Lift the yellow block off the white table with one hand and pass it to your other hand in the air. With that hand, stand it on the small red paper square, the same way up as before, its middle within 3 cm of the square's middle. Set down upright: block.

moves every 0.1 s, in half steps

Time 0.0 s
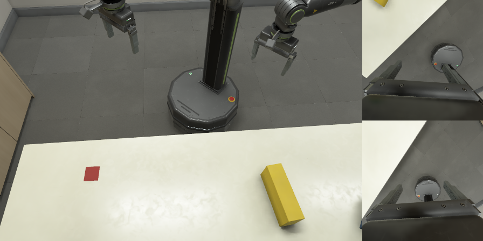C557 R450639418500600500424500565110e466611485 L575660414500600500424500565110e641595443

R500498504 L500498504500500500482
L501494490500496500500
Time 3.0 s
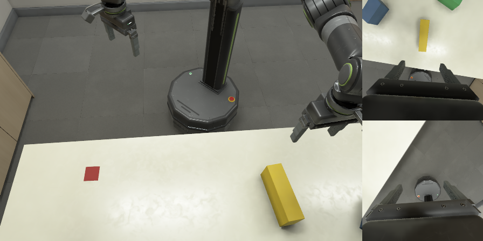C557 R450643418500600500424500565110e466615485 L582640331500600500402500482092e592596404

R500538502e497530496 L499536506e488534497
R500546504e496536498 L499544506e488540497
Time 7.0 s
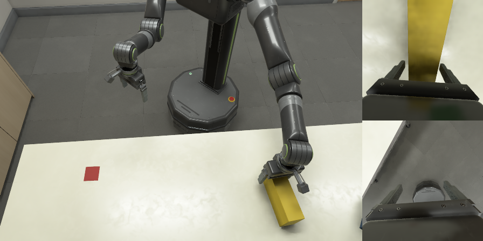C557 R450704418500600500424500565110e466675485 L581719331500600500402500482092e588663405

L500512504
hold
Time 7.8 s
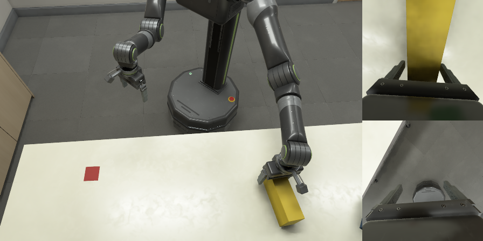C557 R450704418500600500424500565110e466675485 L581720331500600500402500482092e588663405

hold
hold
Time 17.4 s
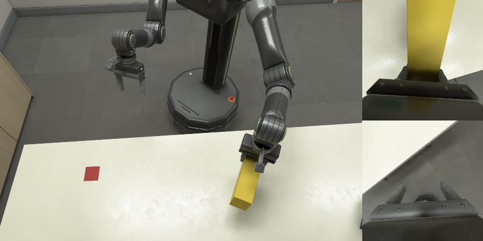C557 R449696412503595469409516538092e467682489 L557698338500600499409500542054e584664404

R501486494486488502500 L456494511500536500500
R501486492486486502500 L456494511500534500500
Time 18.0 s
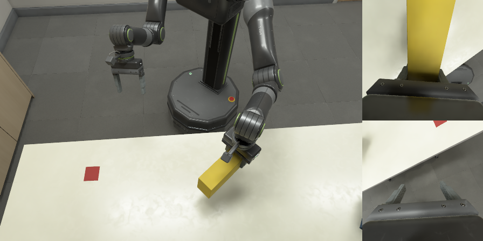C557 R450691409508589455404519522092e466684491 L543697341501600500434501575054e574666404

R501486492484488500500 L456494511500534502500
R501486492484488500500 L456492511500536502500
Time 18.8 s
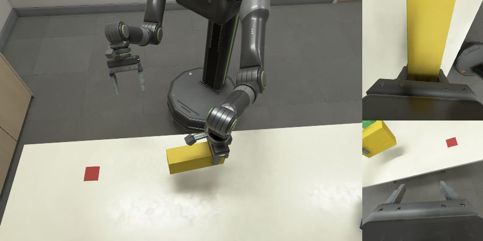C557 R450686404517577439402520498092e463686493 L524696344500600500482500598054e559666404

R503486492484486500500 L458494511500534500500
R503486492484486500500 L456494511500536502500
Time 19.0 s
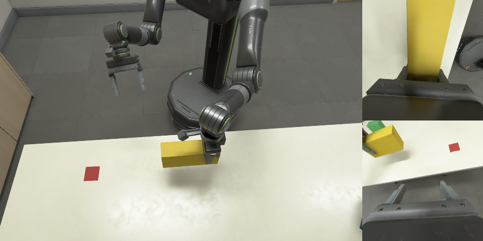C557 R451685403520574435402520492092e462687494 L519696345500600500495500600054e555666404

R503486492486488500500 L456494513498536502500
R505488491486488500500 L458494513498534500500
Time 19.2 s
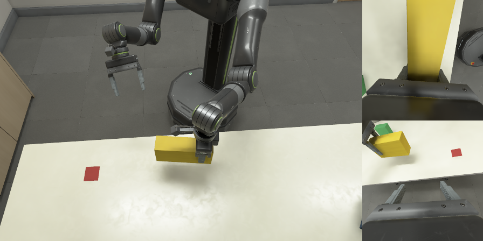C557 R451683401523570433403519486092e461687494 L514696346500600500510500600054e552666405

R505488491486486500500 L458494511500534500500
R505488493486486500500 L458492511500536502500
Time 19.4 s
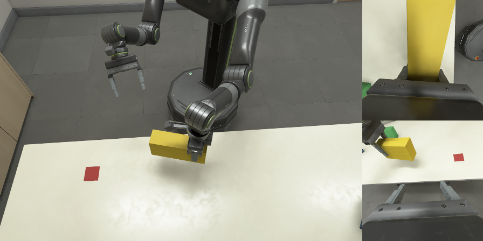C557 R451682400527567430404518480092e460687494 L510695347500600500523500597054e548665405

R505486493484488500500 L458494511500536502500
R505488493484488500500 L458494511500534500500
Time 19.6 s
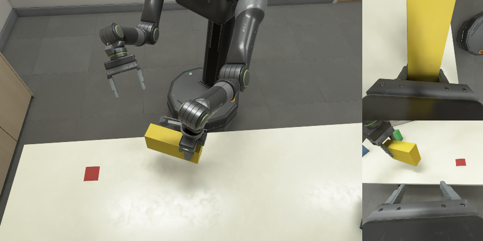C557 R452681399530563428405517474092e459687495 L505695348500600500536500593054e544664406

R505490491484486502500 L456494513500534500500
R508490485480482501500 L456492513500536500500
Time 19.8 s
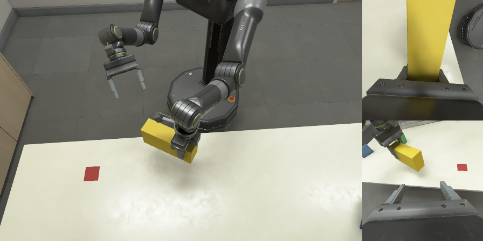C557 R452680397534558426406514468092e458687495 L500695349500600500548500588054e540662406

R512488481476480501500 L458492513500536502500
R514490482474478501500 L458494511500534502500
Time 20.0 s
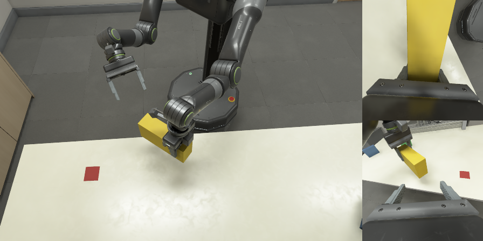C557 R454679395539552424409511460092e457687495 L495694349500600500560500580054e536661407

R516494482474476501500 L460494511500534500500
R519502478476478501500 L460492511498534500500
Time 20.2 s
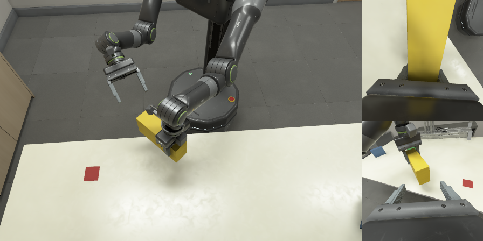C557 R455679392546544423413506451092e456687496 L491694350500600500570500571054e533659408

R523508475480482501500 L462494513500532502500
R532516466488490501500 L472494511500522502500
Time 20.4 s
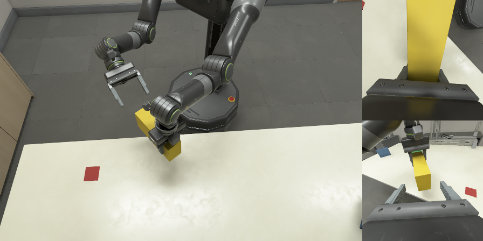C557 R458680389551539424417501445092e455686495 L487694351500600500578500562054e529657409

R535520458 L483496508500514500500
R531520460 L493496505
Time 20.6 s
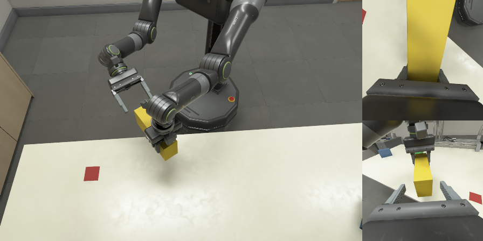C557 R462682384553537424418500443092e457683492 L484694351500600500582500557054e528656409

R524516469 L499496506500502500500
R516510482 L501496506
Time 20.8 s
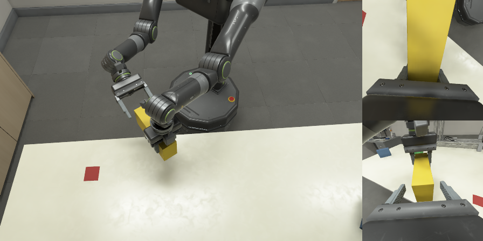C557 R465684380553537424418500443092e458681490 L484694351500600500582500557054e527655409

R509504493
R504500499
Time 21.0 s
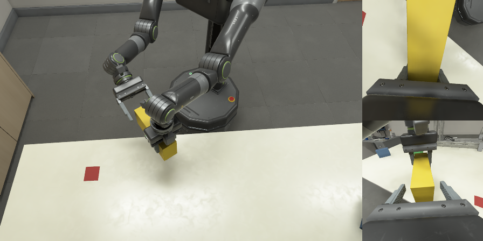C557 R465685378553537424417500444092e459680489 L484694351500600500582500557054e527655409

hold
hold
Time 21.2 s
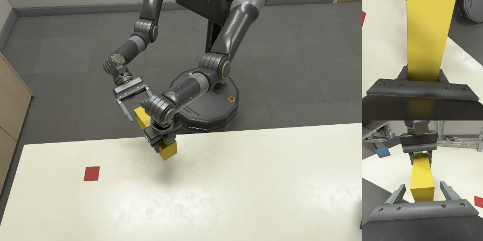C557 R466685378552537423417500444092e459680489 L484694351500600500582500557054e527655409

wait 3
R501496508
L503496506
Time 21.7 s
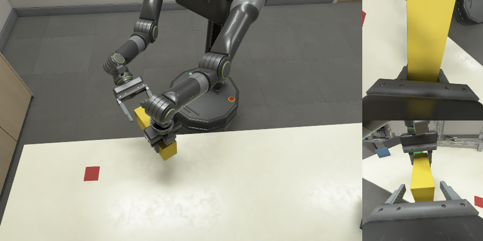C557 R466685379552537423417500444092e459680489 L484694351500600500582500557054e527655409

R501496506
hold
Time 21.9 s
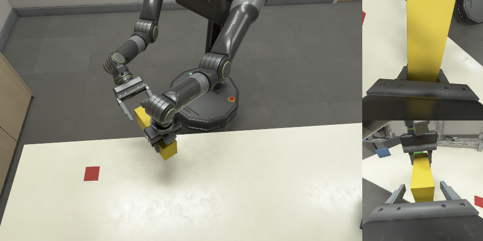C557 R466685379552537423417500444092e459680489 L484694352500600500582500557054e528656409

L501496504
R501498504500500500460
R501498504500500500460
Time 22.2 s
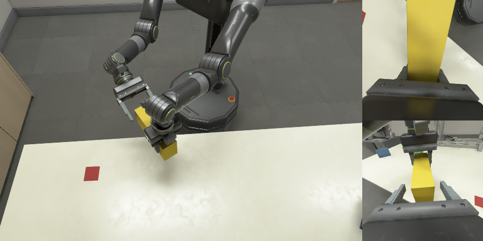C557 R466685379552537424417500444092e459680489 L484694351500600500582500557054e528656409

R501498504500500500460
hold
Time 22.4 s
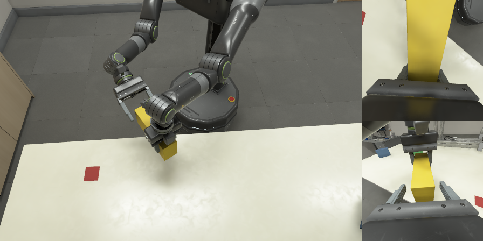C557 R466685379552537424417501444082e459680489 L484694351500600500582500557054e528656409

R500496504498500500460
R500496504498500500460
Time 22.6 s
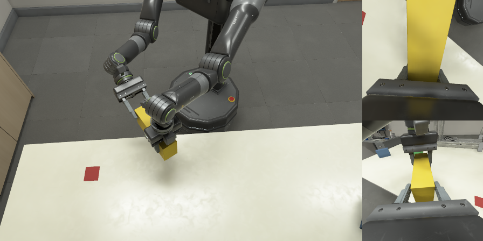C557 R466685379552537423417500444055e459681490 L484694352500600500582500557054e528656409

R500498504500500500460
R501498504500500500490
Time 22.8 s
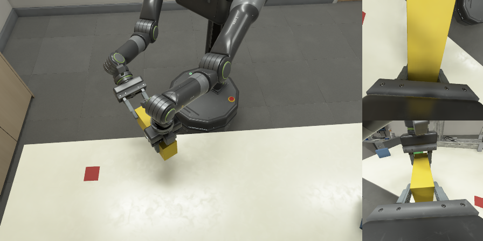C557 R466685379552537423417500444054e459680490 L484694352500600500582500557054e528656409

R501498504500500500490
R501498506500500500490
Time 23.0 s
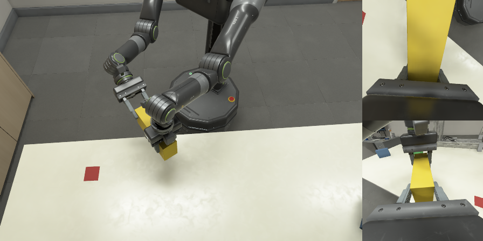C557 R466685379552537423417500444054e459681490 L484694351500600500583500556054e528656409

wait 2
R501498504
hold
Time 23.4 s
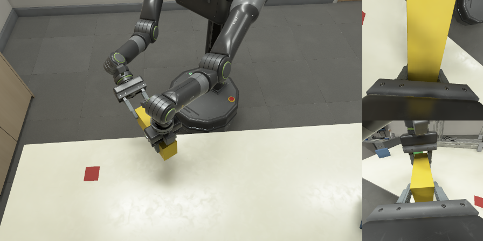C557 R466685379552537423417500444054e459681490 L484694351501600500583500556054e528656409

hold
hold
L501496504500500500538
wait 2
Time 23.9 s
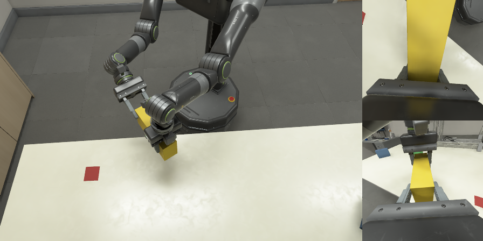C557 R466685379552537423417500444054e460681490 L484694351501600500583500556056e527656409

hold
L501498506
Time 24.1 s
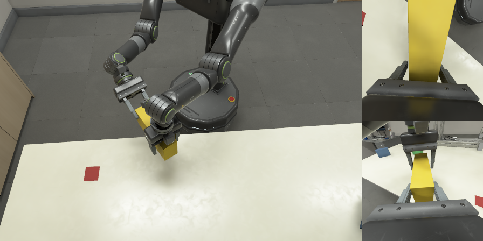C557 R466685379552538424417500444054e459681490 L484694351500600500583500556085e527655409

hold
hold
hold
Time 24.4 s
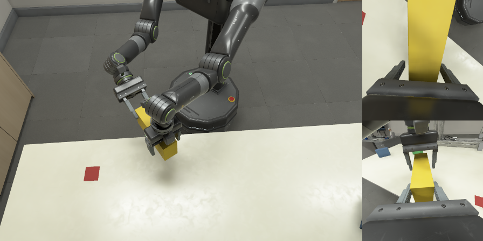C557 R466685379552538424417500444054e459681490 L484694351501600500583500556092e527656409

L501492504
L506472499
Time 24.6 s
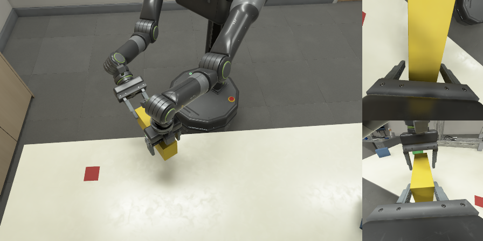C557 R466685379552538423417500444054e459681490 L484693351501600500583500556092e527655409

L511448491
L516430486
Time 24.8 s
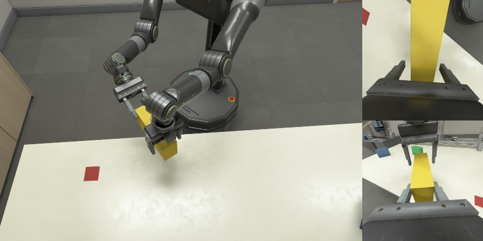C557 R466685379552538423417500444054e459681490 L485688350500600500583500556092e527652408

R496494503498502500500 L516420484
R480486496498508500500 L516418482
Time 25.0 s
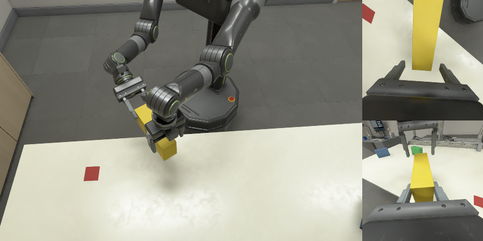C557 R465685378551537423417500445054e459681490 L487678347500600500583500556092e527645406

R463478489500516500500 L516426486
R444468481500526500500 L511446493
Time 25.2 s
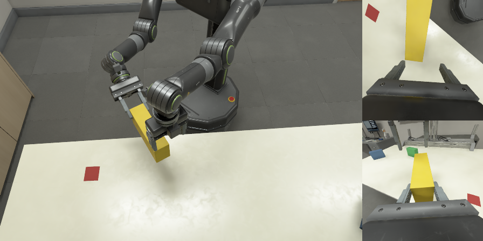C557 R460682376545538419413500451054e458679489 L489671345500600500583500556092e527636405

R429462475498534500500 L508466497
R423460474498536500500 L506484503
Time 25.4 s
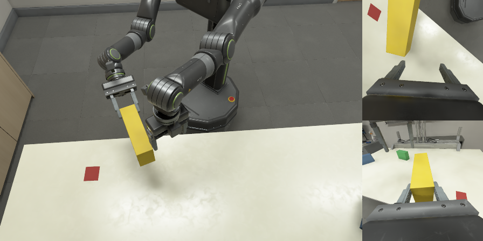C557 R451679373534538414407500464054e456677488 L489668344500600500583500556092e526631405

R423458474498536500500
R425458474498536500500
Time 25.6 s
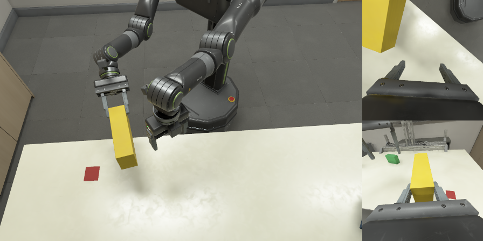C557 R443674370522538410403500477054e454674487 L489668343501600500583500556092e526630405

R423458474498536500500
R422458476498536500500
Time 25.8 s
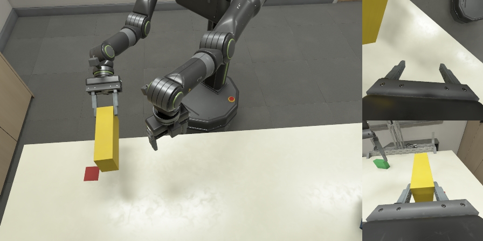C557 R434670366509537408400500490054e452670485 L489668343501600500583500556092e526630405

R424460478500536500500
R426460479500534500500
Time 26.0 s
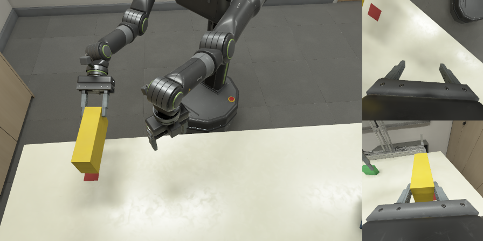C557 R426666363497538408400500504054e450664483 L489668343501600500583500556092e526630405

R434464482498530500500
R453474490498522500500
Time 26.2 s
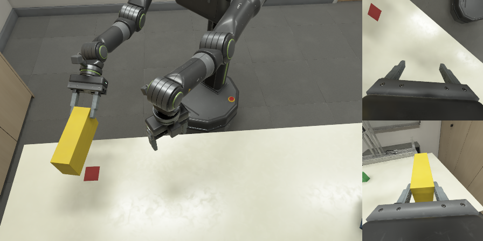C557 R419663361487538408401501514054e448657481 L489668343501600500583500556092e526630405

R472482499500514500500
hold
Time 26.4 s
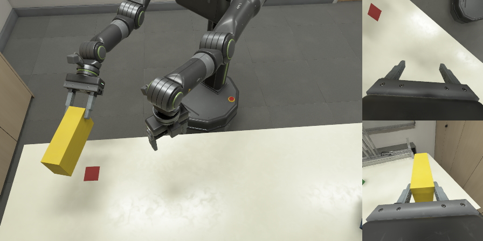C557 R417662360483538409402500518054e448653480 L489668343501600500583500556092e526630405

R499494506
hold
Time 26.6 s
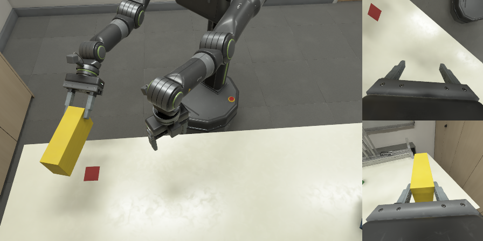C557 R417662360483538409402500518054e448652480 L489668343501600500583500556092e526630405

hold
hold
R503496508498500502500
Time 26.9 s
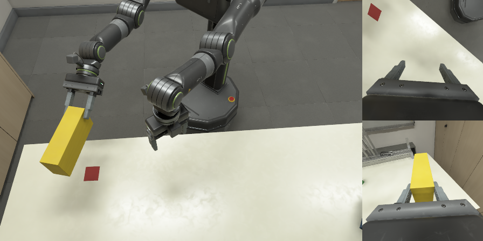C557 R416662360483538409402500518054e448652480 L489668343501600500583500556092e526630405

hold
R505498511498500500500
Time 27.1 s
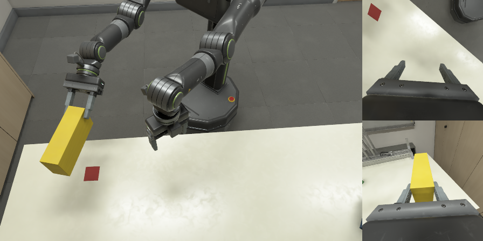C557 R417662360483538409402500518054e448653480 L489668343501600500583500556092e526630405

hold
hold
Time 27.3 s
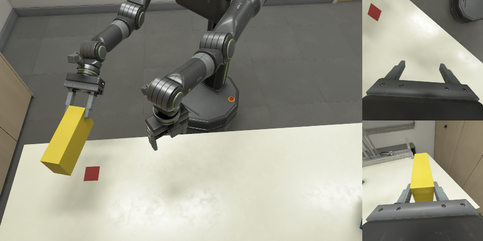C557 R417662360483538409402500518054e448654480 L489668343501600500583500556092e526630405

hold
R501498506 L503500510
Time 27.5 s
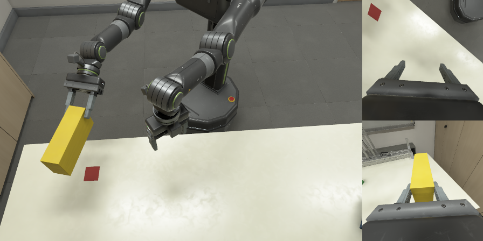C557 R417662360483538409402500518054e448654480 L489668343501600500583500556092e526630405

R501506506e499496496 L503508510e498504502
R501516506e499508496 L503520510e496514501
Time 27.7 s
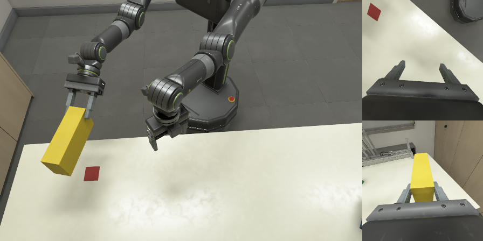C557 R417664360483538409402500518054e448655480 L489669344500600500583500556092e526631405

R501528506e499522496 L503530508e496522501
R501536506e498530498 L503538508e496530501
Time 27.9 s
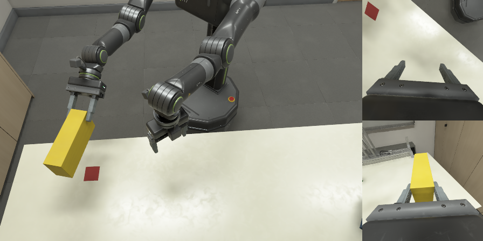C557 R417668360483538409402500518054e448658480 L489674344500600500583500556092e526635405

R501546506e498534498 L503546508e498538502
R503546506e500534498 L503548508e498540502
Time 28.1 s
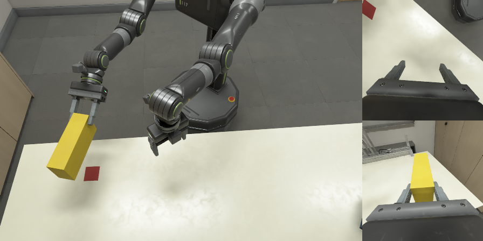C557 R417673360483538409402500518054e448663480 L489679344501600500583500556092e526640405

R503538506e498530498 L503540508e496532501
R501532508e498528498 L505534509e496528501
